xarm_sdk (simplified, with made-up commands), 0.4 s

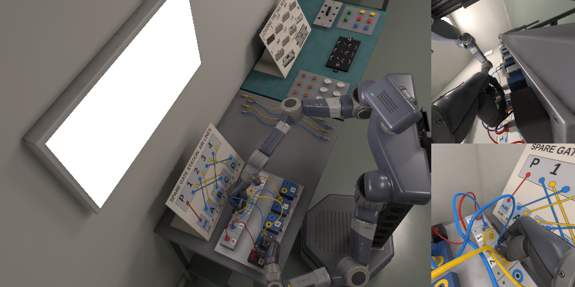R 575 206 76, -15 48 -87, 96 29 -1, 0, tips 16 34 124, 16 55 126, 7 44 67, -10 41 59, -22 40 54. L 480 335 72, 73 -63 -27, 62 78 -11, 0, tips 15 -37 107, 19 -56 109, 7 -45 62, -10 -43 55, -22 -42 51. Base. Camera 416 885 1633, 16 -53 -83, -98 -14 -11
right.set_servo_cartesian([575.5, 205.9, 75.7, -179.6, -29.9, 106.6])
right.set_gripper_position(3)
right.move_thumb(15.8, 34.1, 124.5)
right.move_index(16.4, 54.7, 125.5)
right.move_middle(6.8, 44.1, 66.6)
right.move_ring(-9.9, 41.4, 59.1)
right.move_little(-21.8, 40.1, 53.7)
left.set_servo_cartesian([479.7, 334.5, 72.4, -156.9, 73.2, 163.6])
left.set_gripper_position(0)
left.move_thumb(14.7, -37.1, 107.0)
left.move_index(19.3, -55.8, 109.3)
left.move_middle(6.8, -45.0, 62.4)
left.move_ring(-9.7, -43.0, 55.5)
left.move_little(-22.1, -41.7, 50.7)
base.move(0.0, 0.0, 0.0)

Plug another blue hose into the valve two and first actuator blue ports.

right.set_servo_cartesian([575.2, 206.6, 78.3, -179.5, -29.8, 106.6])
right.set_gripper_position(0)
right.move_thumb(15.7, 49.3, 119.5)
right.move_index(18.2, 41.7, 120.5)
right.move_middle(6.8, 44.5, 63.6)
right.move_ring(-9.9, 42.8, 56.4)
right.move_little(-21.3, 41.2, 52.1)
left.set_servo_cartesian([479.5, 334.0, 73.4, -156.7, 73.2, 163.7])
left.move_thumb(18.8, -47.9, 100.6)
left.move_index(20.9, -42.8, 101.8)
left.move_middle(6.8, -45.1, 63.2)
left.move_ring(-9.8, -43.2, 55.3)
left.move_little(-21.6, -41.2, 51.4)
